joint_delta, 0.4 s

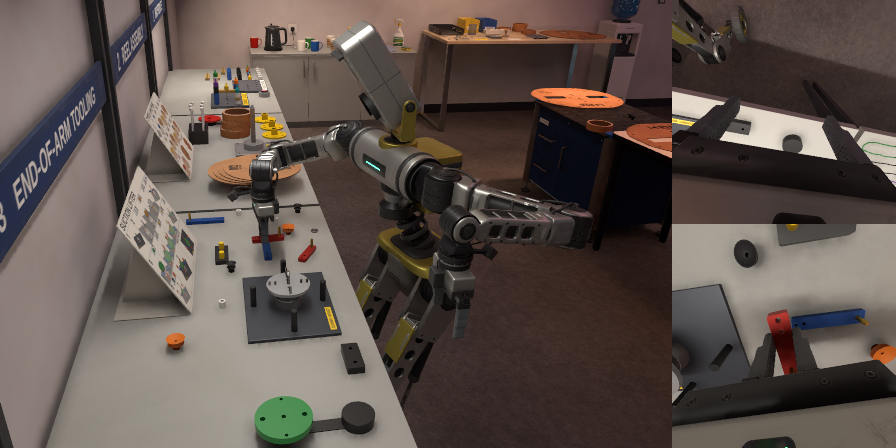R joints 53 53 -58 125 -107 103 74, 352 -206 88, 0 0 -100, -18 -98 0, 23. L joints 93 121 -81 128 -84 100 -8, 198 470 188, 0 0 -100, 27 96 0, 110. Torso joints 392. Base. Camera 876 1262 877, -42 -80 -43, -89 45 2

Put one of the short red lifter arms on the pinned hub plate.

R656347334485544479703477 L500500500500501500500500 B500500500
